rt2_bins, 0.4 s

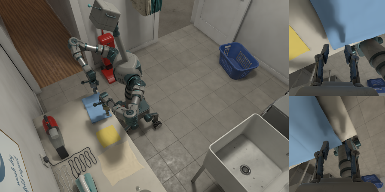R 339 -85 818, -1 -1 -100, -47 -88 1, 42. L 346 186 816, 0 0 -100, -50 -86 0, 41. Base. Camera 596 1156 2310, -32 -51 -80, -85 53 0

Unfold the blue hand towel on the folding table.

0 126 134 128 129 128 73 144 127 124 128 128 128 72 147 128 128 128
